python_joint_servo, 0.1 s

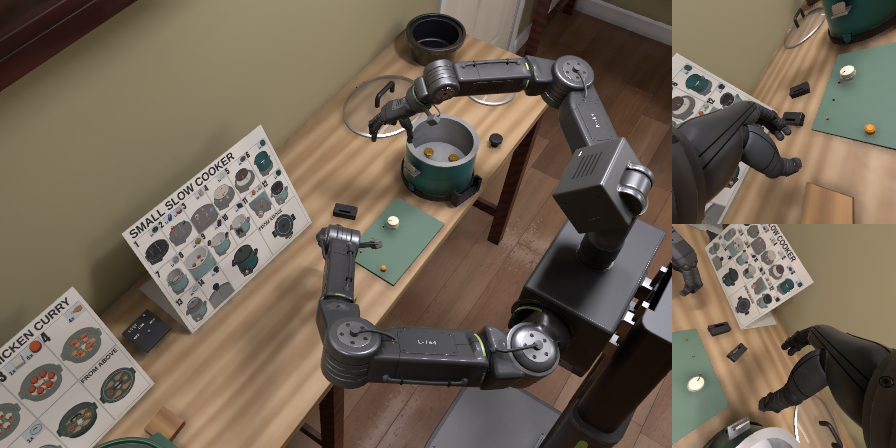R joints 107 47 -95 95 88 -63 24, 585 -164 245, -1 0 -100, 89 46 -1, 71, tips 13 -3 104, 20 82 105, 5 81 105, -8 34 55, -18 33 50. L joints 104 43 -114 104 84 -39 27, 546 104 110, -5 -4 -100, -78 63 2, 34, tips 13 -16 104, 20 -62 106, 6 -63 105, -8 -34 55, -18 -33 50. Torso joints 730. Base. Camera 29 824 1399, 36 -49 -80, -81 -59 0
right.servo_j([1.868, 0.825, -1.656, 1.666, 1.543, -1.091, 0.420])
right.gripper.move(0.071)
right.move_thumb(0.013, -0.003, 0.104)
right.move_index(0.020, 0.082, 0.105)
right.move_middle(0.005, 0.081, 0.105)
right.move_ring(-0.008, 0.034, 0.055)
right.move_little(-0.018, 0.033, 0.050)
left.servo_j([1.817, 0.755, -1.996, 1.807, 1.468, -0.678, 0.466])
left.gripper.move(0.034)
left.move_thumb(0.013, -0.016, 0.104)
left.move_index(0.020, -0.062, 0.106)
left.move_middle(0.006, -0.063, 0.105)
left.move_ring(-0.008, -0.034, 0.055)
left.move_little(-0.018, -0.033, 0.050)
torso.move(0.730)
base.move(0.000, 0.000, 0.000)

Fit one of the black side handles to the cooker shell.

right.servo_j([1.789, 0.738, -1.740, 1.645, 1.409, -0.965, 0.550])
right.gripper.move(0.072)
right.move_middle(0.005, 0.082, 0.105)
right.move_ring(-0.009, 0.034, 0.055)
left.servo_j([1.819, 0.756, -1.994, 1.808, 1.471, -0.680, 0.465])
left.gripper.move(0.033)
left.move_thumb(0.012, -0.016, 0.104)
left.move_index(0.020, -0.061, 0.105)
left.move_little(-0.017, -0.033, 0.049)
torso.move(0.729)
